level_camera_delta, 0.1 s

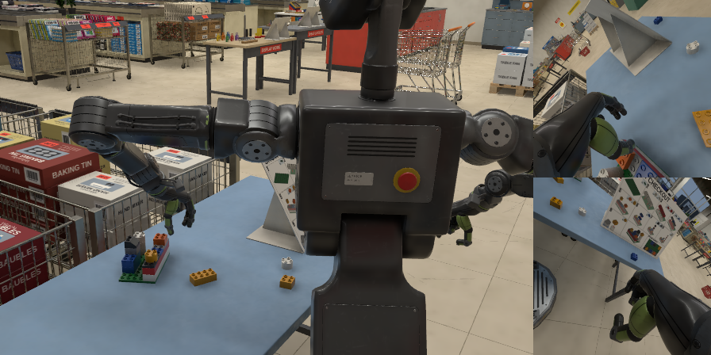R 492 646 1270, 0 100 0, -69 0 73, 26, tips 16 18 106, 16 76 108, 6 43 74, -10 40 67, -21 39 60. L -225 647 1339, 0 100 1, -56 1 -83, 47, tips 15 -15 124, 24 -78 126, 6 -78 125, -10 -42 63, -22 -40 57. Base. Camera 748, 1 35 94, 100 -2 0

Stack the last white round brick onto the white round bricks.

R500500500500500500501t501499500m500500500r500500500l499501499 L551506493499501499499t500500500i500500500m500500500r500501501l500500500 B500500500
